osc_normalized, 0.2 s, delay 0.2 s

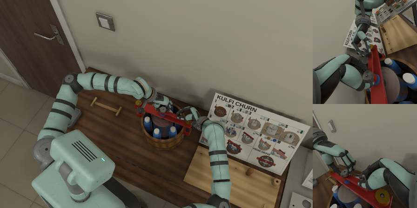R 569 -44 231, -41 74 -53, 88 48 0, 3, tips 12 32 105, 18 46 105, 4 47 106. L 548 32 233, 0 1 -100, -68 73 1, 23, tips 13 -21 104, 18 -57 106, 3 -57 105. Base. Camera 64 -359 1352, 38 33 -86, 62 -79 -4

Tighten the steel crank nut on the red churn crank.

[0.000, 0.000, 0.000, 0.000, 0.000, 0.000, 0.93, 0.000, 0.000, 0.000, 0.000, 0.000, 0.000, 0.000, 0.000, 0.000, 0.002, 0.004, 0.000, -0.001, 0.007, -0.692, 0.81, -0.004, -0.007, -0.003, 0.000, 0.000, 0.000, 0.005, 0.002, -0.006, 0.000, 0.000, 0.000]
